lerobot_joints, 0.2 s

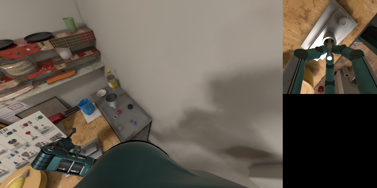R joints -69 18 108 -24 -92 -151, 279 377 1010, 2 -2 -100, -85 -52 -1, 10, tips 0 -15 153, 12 7 153, -10 6 152. Torso joints 796. Base. Head -10 50. Camera 105 -14 1686, 63 -11 -77, -18 -98 0
{"j1.pos": -68.7, "j2.pos": 17.6, "j3.pos": 108.2, "j4.pos": -24.1, "j5.pos": -92.0, "j6.pos": -151.5, "grip.pos": 7, "thumb_x.pos": 0.0, "thumb_y.pos": -14.7, "thumb_z.pos": 152.5, "index_x.pos": 11.8, "index_y.pos": 6.8, "index_z.pos": 152.9, "middle_x.pos": -10.0, "middle_y.pos": 5.8, "middle_z.pos": 152.3, "t1.pos": 795.6, "forward.pos": 0.0, "left.pos": 0.0, "turn_left.pos": 0.0, "pan.pos": -10.3, "tilt.pos": 50.4}

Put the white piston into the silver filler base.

{"j1.pos": -68.7, "j2.pos": 17.6, "j3.pos": 108.3, "j4.pos": -24.1, "j5.pos": -92.0, "j6.pos": -151.5, "grip.pos": 11, "thumb_x.pos": 0.0, "thumb_y.pos": -19.2, "thumb_z.pos": 152.0, "index_x.pos": 16.2, "index_y.pos": 9.3, "index_z.pos": 152.4, "middle_x.pos": -15.0, "middle_y.pos": 8.3, "middle_z.pos": 151.8, "t1.pos": 795.5, "forward.pos": 0.0, "left.pos": 0.0, "turn_left.pos": 0.0, "pan.pos": -10.3, "tilt.pos": 50.4}
